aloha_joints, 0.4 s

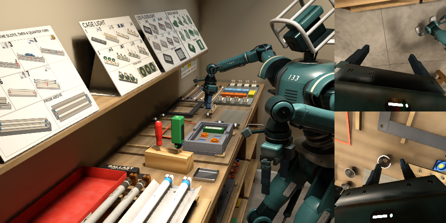R joints 54 111 -75 91 -69 64 -23, 273 -626 80, 16 8 -98, 0 -100 -8, 52. L joints 72 80 -55 89 -94 107 -42, 405 517 183, -1 0 -100, -75 -66 0, 110. Torso joints 404. Base. Camera 854 1396 675, -16 -94 -29, -98 18 -2
[1.249, 1.403, -0.968, 1.550, -1.633, 1.860, -0.727, 1.00, 0.947, 1.934, -1.311, 1.586, -1.205, 1.122, -0.401, 0.47, 0.404, 0.000, 0.000, 0.000]

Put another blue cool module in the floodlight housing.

[1.250, 1.402, -0.968, 1.549, -1.634, 1.861, -0.727, 1.00, 0.914, 1.796, -1.320, 1.115, -1.218, 1.257, -0.468, 0.47, 0.403, 0.000, 0.000, 0.000]
